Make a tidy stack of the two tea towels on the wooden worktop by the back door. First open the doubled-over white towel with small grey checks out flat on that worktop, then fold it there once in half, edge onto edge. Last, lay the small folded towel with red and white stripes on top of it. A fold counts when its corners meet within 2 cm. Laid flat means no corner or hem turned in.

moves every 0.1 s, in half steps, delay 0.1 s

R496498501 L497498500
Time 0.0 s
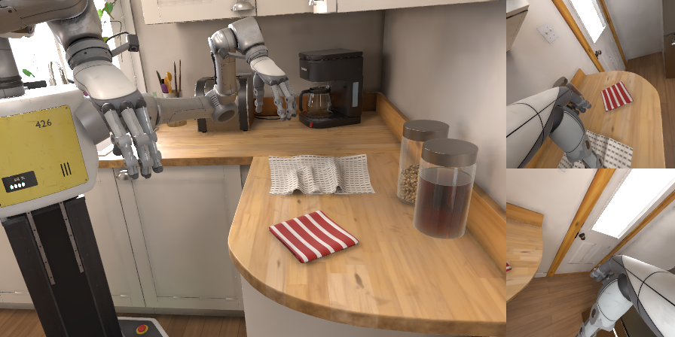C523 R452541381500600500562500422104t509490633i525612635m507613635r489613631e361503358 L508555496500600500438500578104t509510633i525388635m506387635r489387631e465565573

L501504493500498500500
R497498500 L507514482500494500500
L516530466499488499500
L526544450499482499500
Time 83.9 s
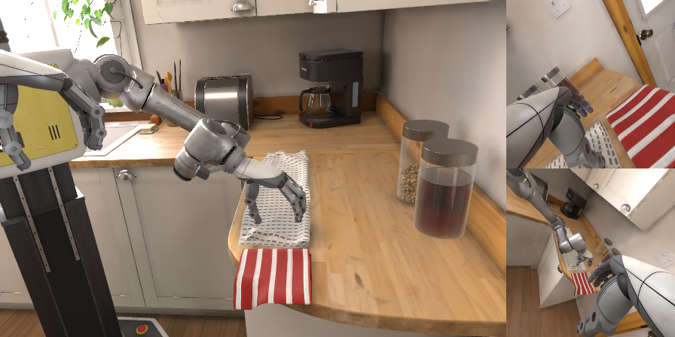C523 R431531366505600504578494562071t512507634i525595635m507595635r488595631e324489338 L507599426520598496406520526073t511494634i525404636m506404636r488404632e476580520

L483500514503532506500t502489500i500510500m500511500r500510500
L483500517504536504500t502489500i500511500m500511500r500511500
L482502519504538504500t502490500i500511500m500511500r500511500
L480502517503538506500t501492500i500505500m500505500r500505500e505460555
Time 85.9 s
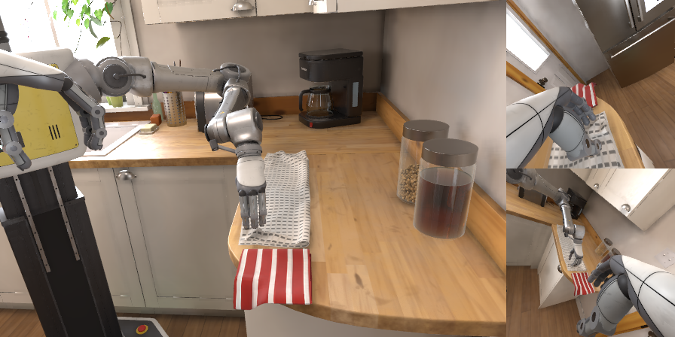C523 R432531366505600503578494562071t512507634i525595635m507595635r488595631e324489338 L491607441500600499491501600036t514476634i525423635m506423635r489422632e480541554

hold
L496506501
L496514501
L496518501
L496518501499500499500
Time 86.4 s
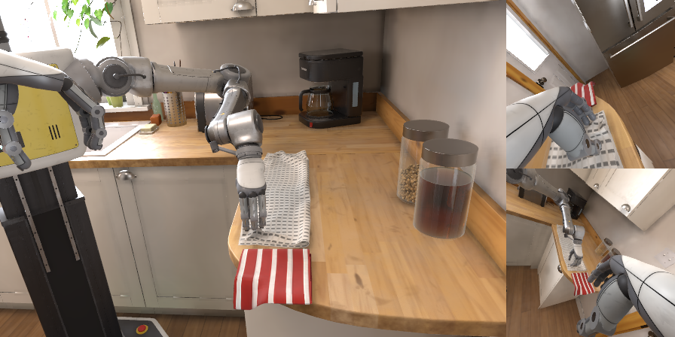C523 R431531366505600503578494562071t512507634i525595635m507595635r488595631e324489338 L490609441500600499490501600036t514476634i525423635m506423635r489422632e479543554

L496516501
L496514501
L497510500
L497506500
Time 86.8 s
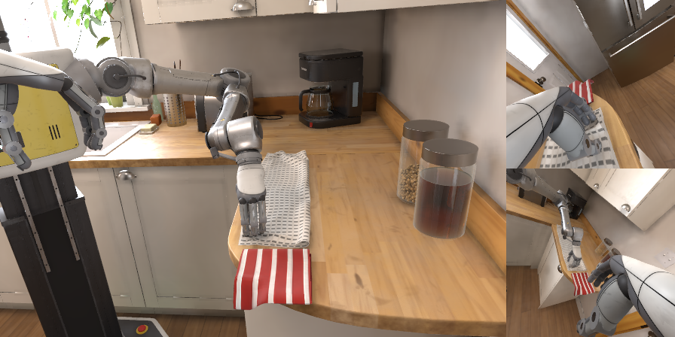C523 R431531366505600503578494562071t512507634i525595635m507595635r488595631e324489338 L490613441500600499490501600036t514476634i525423635m506423635r489422632e478546554

L496502501
Lt500502500i500497500m500498500r500498500
L497502500500504500500m500497500
L497502497500506500500i500497500
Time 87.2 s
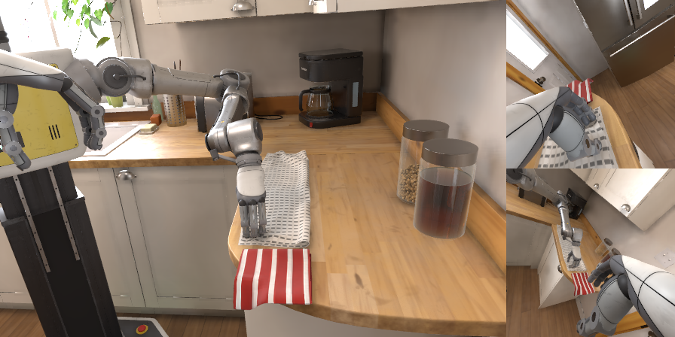C523 R431531366505600503578494562071t512507634i525595635m507595635r488595631e324489338 L490613441500600498491502600037t514476634i525423635m506423635r489421632e478546553

L496500496501506499500t499505500i501494500m500495500r500497500
L496500496501506499500m500496500r500498500
L496500496500508500500t499507500i501492500m500493500r500496500
L496500496500508500500m500495500r500498500
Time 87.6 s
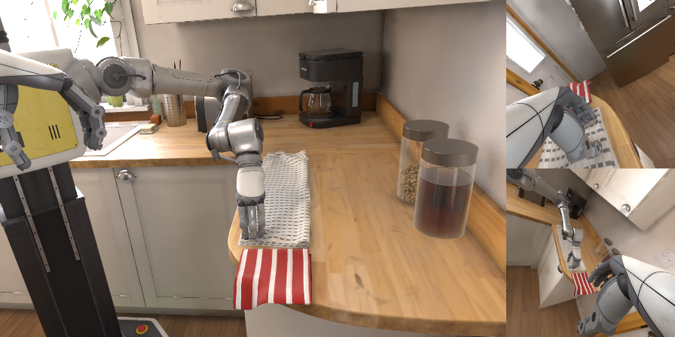C523 R431531366505600503578494562071t512507634i525595635m507595635r488595631e324489338 L490613441500600499496501600045t514480634i525419635m506418635r488419632e479546552

L496500496500508500500t499508500i500492500m500493500r500495500
L496500496500506500500i500492500m500494500
L496500496t499506501i500493501m500494501
Lm500496501
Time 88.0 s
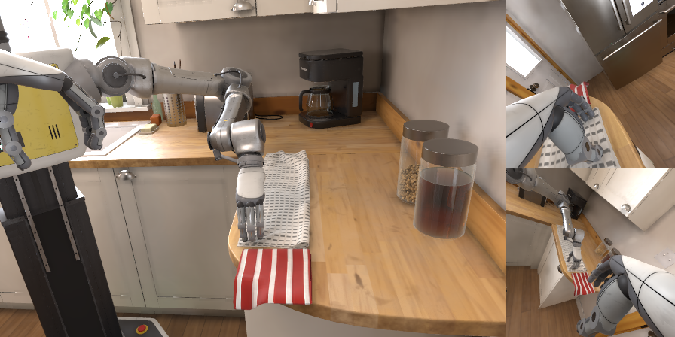C523 R431531366505600503578494562071t512507634i525595635m507595635r488595631e324489338 L489613440500600499500501600057t513485634i525411635m506413635r488414632e480545551

Lt500500501r500501500
Lt501491499i500506500m500501500r500503500
Lt501481497i499512499m500505500
Lt502471494i499517498m500508499
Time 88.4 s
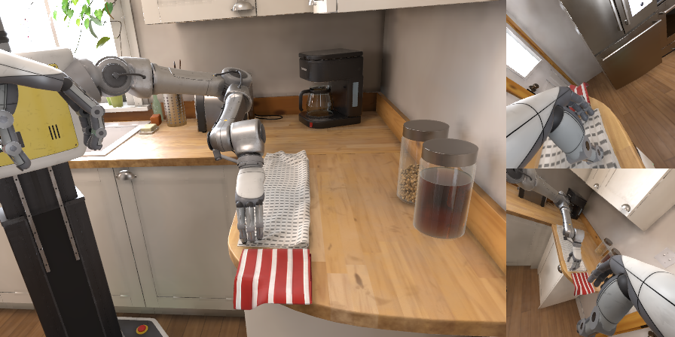C523 R431531366505600503578494562071t512507634i525595635m507595635r488595631e324489338 L489613439500600499500501600054t513482634i525412636m506412635r488415632e480545551

Lt501479495i499513498m500508499r500504500
Lt500492499m500507500r500507500
Lt498503502i500502500r500508500
Lt498507503m500503501r500507500
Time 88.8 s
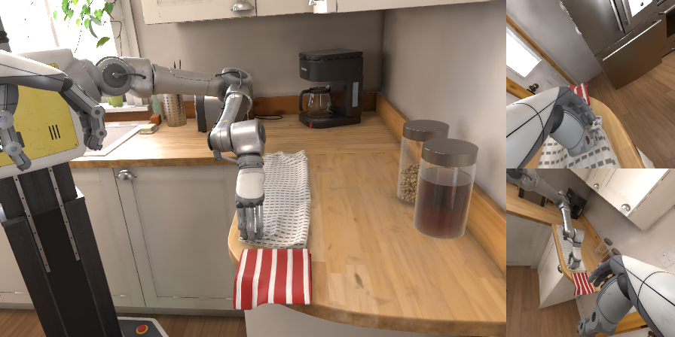C523 R431531366505600503578494562071t512507634i525595635m507595635r488595631e324489338 L489613439500600498501502600020t517460630i524426634m506422634r489421632e480545551

Lt498506502r500505500
Lt499504501i500500501r500504500
Lt499503501i500499501m500501500
Lt499503501
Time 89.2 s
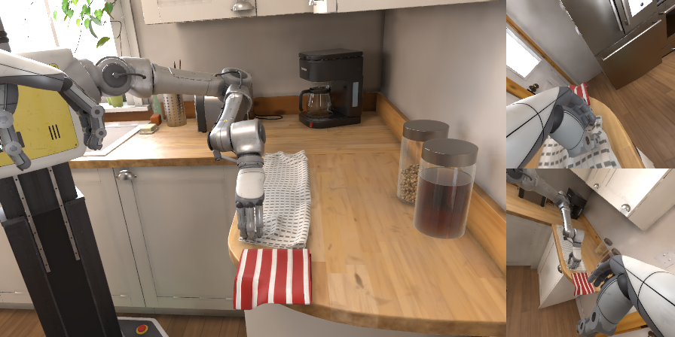C523 R431531366505600503578494562071t512507634i525595635m507595635r488595631e324489338 L489613439500600498501502600026t516467633i524427635m506424635r489428632e480545551

Lr500501500
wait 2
L499488501t500502500
L499476501i501498500
L497462500t499506501i501495501m500497501r500495500
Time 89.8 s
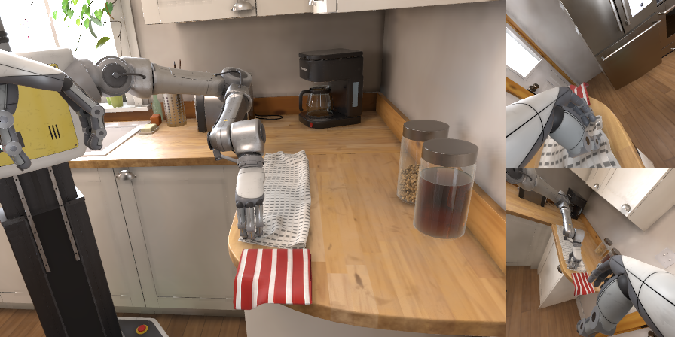C523 R432531366505600503578494562071t512507634i525595635m507595635r488595631e324489338 L490611439500600499500501600029t515470634i524425635m506424635r489429632e480543551

L497454500t498513501i501488501m500489501r500487500
L496458499t497518500i500485500m500485500r500480500
L497466500i500488500m500488500r500486500
L497480500r500491499
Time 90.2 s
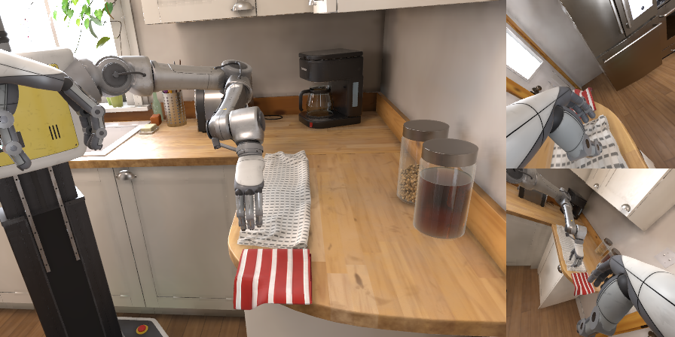C523 R431531366505600503578494562071t512507634i525595635m507595635r488595631e324489338 L490603439500600499501501600060t512487634i525410636m506410635r489411632e481537552

L496492501i500498500
hold
Lt500501500
L497498500t500498500i500501500m500502500r500502500
L494496497497496500500t500497500m500501500r500503500
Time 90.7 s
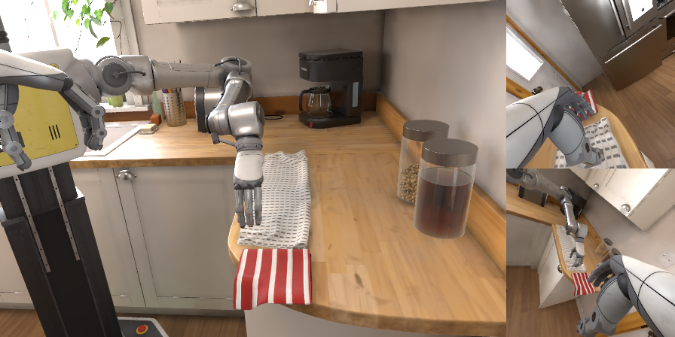C523 R432531366505600503578494562071t512507634i525595635m507595635r488595631e324489338 L489602439500600499501501600064t512489634i525408636m506409635r488408631e482536552

L490494490493488499500t501489500i499505500m500503500
L484494485490478496500t500499500i500502500m500502500
L480492478487472496500t500494500i500504500m500503500
L477490475484468496500t499504500i500499500m501500500
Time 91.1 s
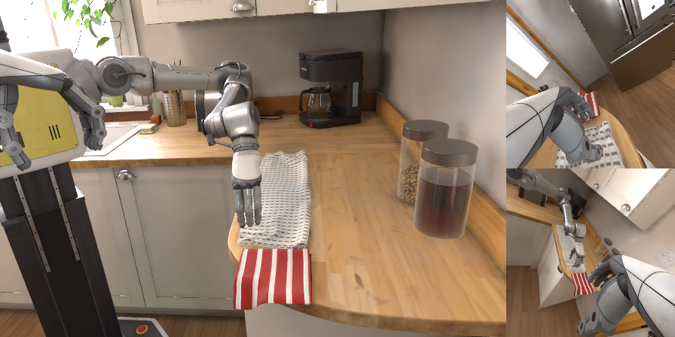C523 R431531366505600503578494562071t512507634i525595635m507595635r488595631e324489338 L487601436502600492486508599056t513484634i525412636m506412635r489410631e479545553

L476490473483466495500i500499500m500499500
L476494473483466492500m500499500
L477496472481466490500
L477498472483466489500
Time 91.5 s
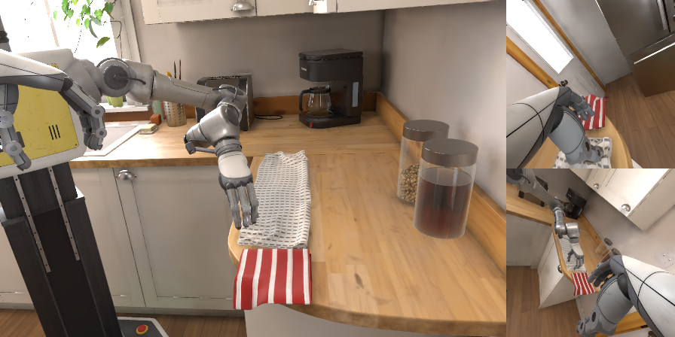C523 R431531366505600503578494562071t512507634i525595635m507595635r488595631e324489338 L483600430509598482465520591059t513486634i525411636m506411635r489410631e471568550

L477500472486468486500
L478504471487468485500
L480506472486468483500
L480506472486468483500
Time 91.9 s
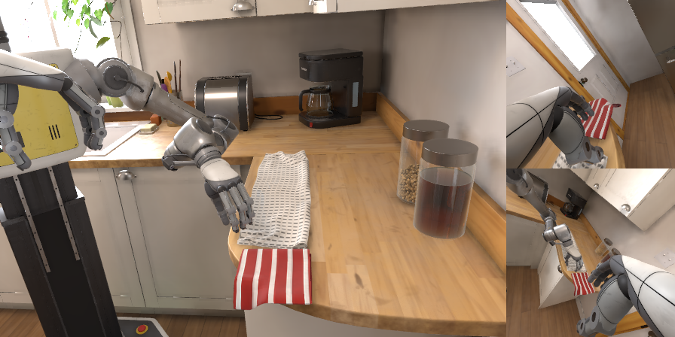C523 R431531366505600503578494562071t512507634i525595635m507595635r488595631e324489338 L480600424524594475446535577059t513486634i525411636m506411635r488410631e460590539

L480508472487468482500e447572434
L480510472488468480500
L483510472488470480500
L483508472488470480500
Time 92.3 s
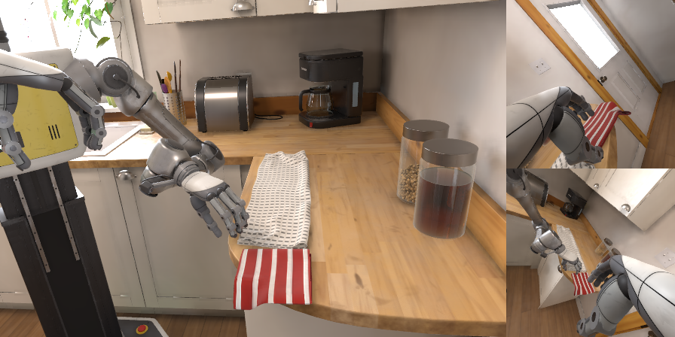C523 R431531366505600503578494562071t512507634i525595635m507595635r488595631e324489338 L477602417545586474434551555059t512486634i525411636m506411635r488410631e448605525

L484510473488468480500
L484510473487468479500
L483510472487470479500
L485512472488470480500e465518435
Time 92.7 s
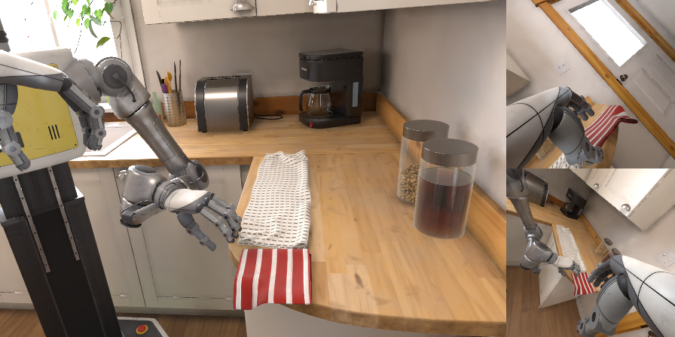C523 R431531366505600503578494562071t512507634i525595635m507595635r488595631e324489338 L475603412561576478432564536059t512486634i525411636m506411635r488410631e436613512

L487516470488470480500e471514435
L488522472488470480500e471512435
L493530473488472480500e475508440
L508542480491480483500
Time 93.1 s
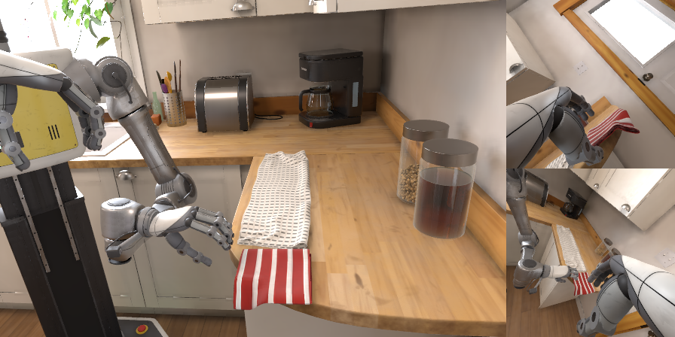C523 R431531366505600503578494562071t512507634i525595635m507595635r488595631e324489338 L473608405577563489438578512059t512486634i525411636m506411635r488410631e430616498

L525552488496490487500
L544538495
L554516496499500499500
L548504496
